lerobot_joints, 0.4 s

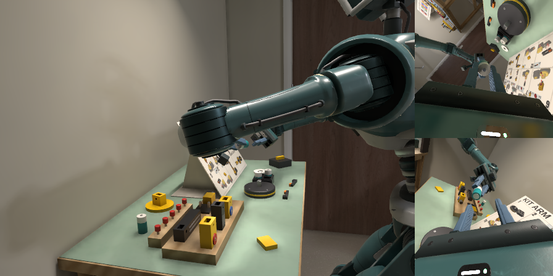R joints 57 51 -78 94 -10 48 -152, 454 -63 957, 0 100 1, 70 0 71, 50. L joints 72 50 -87 99 147 -47 -50, 435 47 954, -12 -93 -34, 86 8 -51, 25. Torso joints 365. Base. Camera -75 899 1164, 59 -79 -18, -81 -59 -5
{"right_j1.pos": 56.7, "right_j2.pos": 50.8, "right_j3.pos": -77.8, "right_j4.pos": 93.8, "right_j5.pos": -9.8, "right_j6.pos": 48.4, "right_j7.pos": -152.5, "right_grip.pos": 45, "left_j1.pos": 71.7, "left_j2.pos": 50.1, "left_j3.pos": -86.6, "left_j4.pos": 99.1, "left_j5.pos": 147.3, "left_j6.pos": -47.4, "left_j7.pos": -50.3, "left_grip.pos": 22, "t1.pos": 365.3, "forward.pos": 0.0, "left.pos": 0.0, "turn_left.pos": 0.0}

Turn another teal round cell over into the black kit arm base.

{"right_j1.pos": 56.7, "right_j2.pos": 50.8, "right_j3.pos": -77.8, "right_j4.pos": 93.8, "right_j5.pos": -9.8, "right_j6.pos": 48.4, "right_j7.pos": -152.5, "right_grip.pos": 45, "left_j1.pos": 63.0, "left_j2.pos": 44.2, "left_j3.pos": -76.3, "left_j4.pos": 93.8, "left_j5.pos": 146.8, "left_j6.pos": -49.6, "left_j7.pos": -53.5, "left_grip.pos": 0, "t1.pos": 365.4, "forward.pos": 0.0, "left.pos": 0.0, "turn_left.pos": 0.0}
